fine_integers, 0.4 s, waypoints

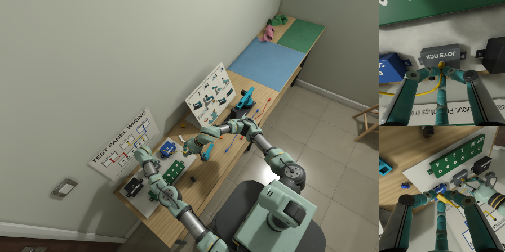R 546 -66 1015, 41 35 -85, 64 55 53, 16, tips 0 -21 147, 13 6 149, -12 6 149. L 717 113 893, 17 -1 -99, -40 91 -8, 7, tips 0 11 146, 9 -7 145, -10 -6 147. Base. Camera 142 212 2069, 41 -34 -85, -75 -65 -10
54580,-6553,101501,11805,25528,7387,1641,0,-2069,14654,1266,606,14878,-1245,616,14877,71736,11326,89302,-6248,29078,-666,679,0,1060,14589,917,-731,14451,-1044,-562,14658,0,0,0

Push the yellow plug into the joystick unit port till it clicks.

54697,-6552,101452,11807,25537,7367,114,0,-2082,14658,828,533,14695,-816,593,14733,71712,11397,88289,-6265,29113,-621,1052,0,1002,14684,1601,-465,14849,-969,-620,14575,58,78,-2
